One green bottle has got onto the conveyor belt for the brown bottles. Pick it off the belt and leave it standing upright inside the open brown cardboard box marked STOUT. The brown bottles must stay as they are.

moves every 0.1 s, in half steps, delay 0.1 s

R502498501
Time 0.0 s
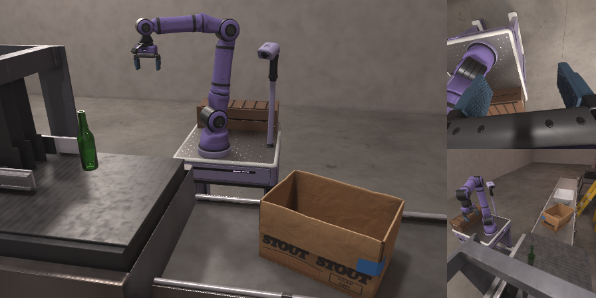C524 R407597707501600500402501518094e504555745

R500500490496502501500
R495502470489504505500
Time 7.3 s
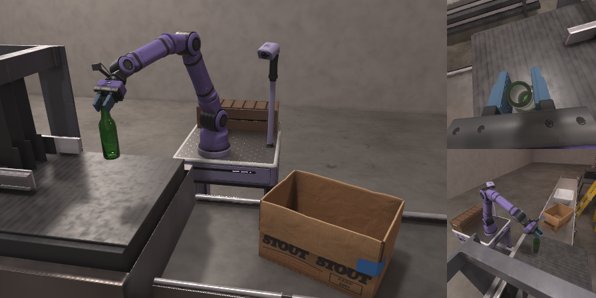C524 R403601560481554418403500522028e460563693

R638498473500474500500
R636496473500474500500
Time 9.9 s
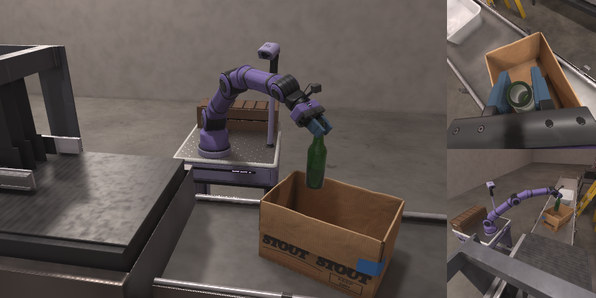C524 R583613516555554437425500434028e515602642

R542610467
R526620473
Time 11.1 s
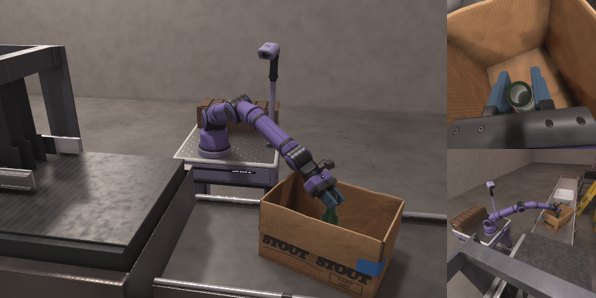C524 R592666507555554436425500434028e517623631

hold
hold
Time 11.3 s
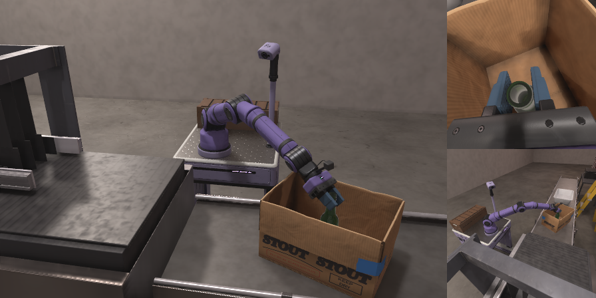C524 R592666507555554437425500434028e517623631

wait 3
R499496502
hold
hold
R499498504
R499502504
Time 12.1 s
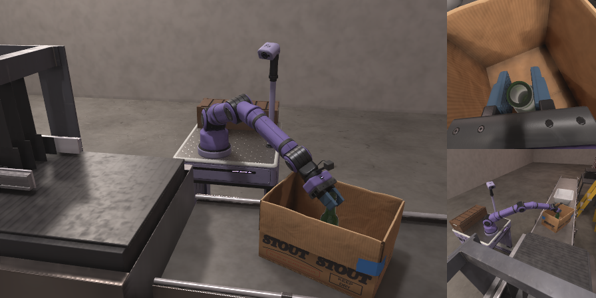C524 R592666507555554437425500434028e517623631

R499506502
R499508502
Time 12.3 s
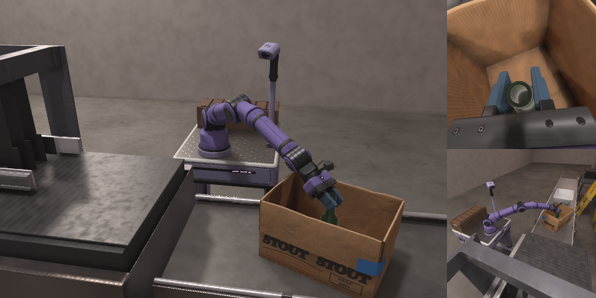C524 R592668507555554437425500434028e517623631

R499508502
R499508502
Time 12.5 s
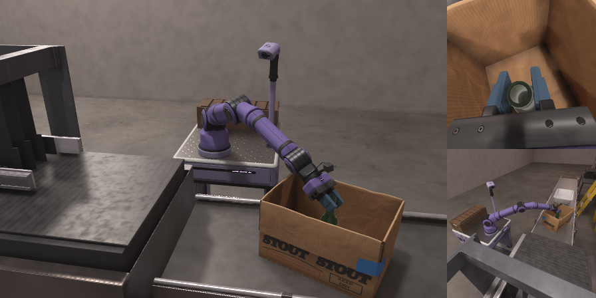C524 R591669507555554437425500434028e516623630

R499508502
R499508504
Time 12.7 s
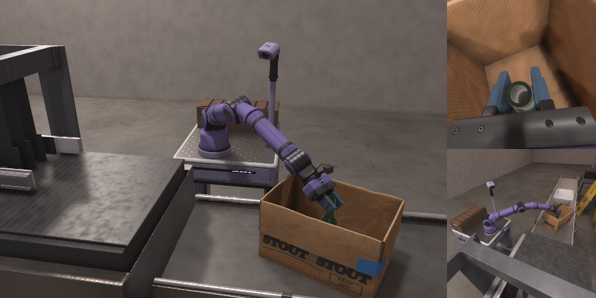C524 R591670507555554437425500434028e516624630

R499508504
R499496502
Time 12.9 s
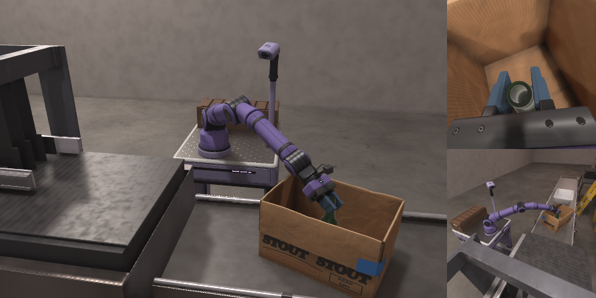C524 R591670508555554436425499434028e516623630

hold
hold
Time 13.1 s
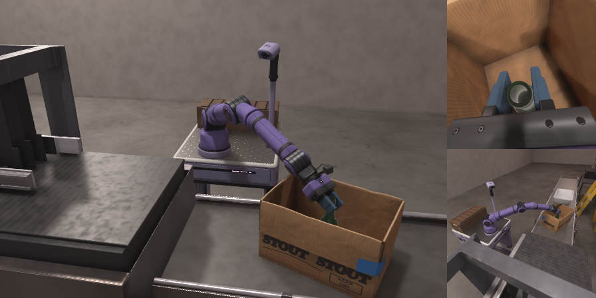C524 R591670507555554437425500434028e516624630

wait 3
R500498502500500500536
hold
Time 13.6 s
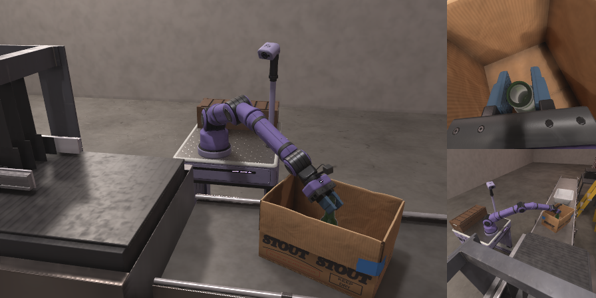C524 R591670507555554437425500434028e516624630

hold
hold
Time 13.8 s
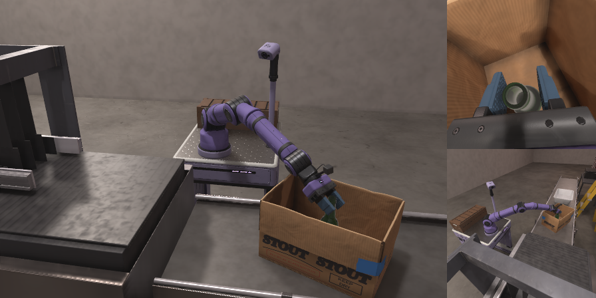C524 R591670507555554437425500434063e516624630

R499492504500500500506
R499480504
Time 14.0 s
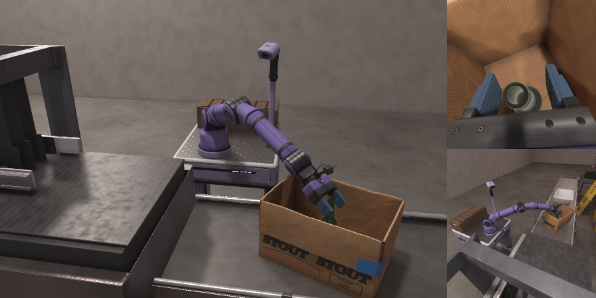C524 R591670507555554437425500434070e516624630

R499462502500500500506
R500444502
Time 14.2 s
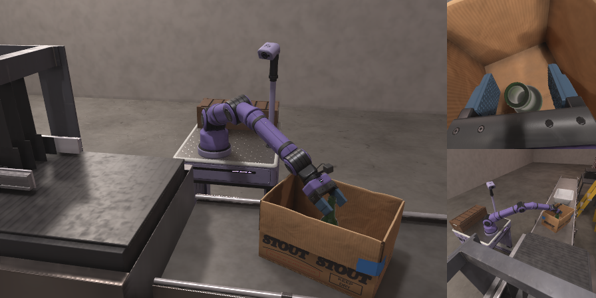C524 R591666507555554437425500434076e517622631

R500430502500500500506
R499418502
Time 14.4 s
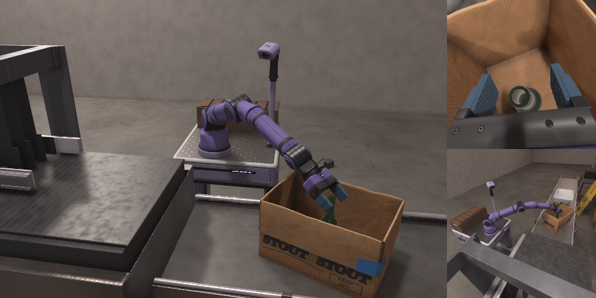C524 R592661507555554437425500434082e518621632

R497412503500500500506
R499416504
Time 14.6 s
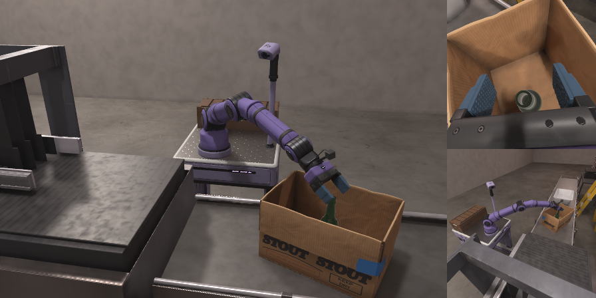C524 R591652507555554437425500434088e519619633

R499430502500500500506
R500446502
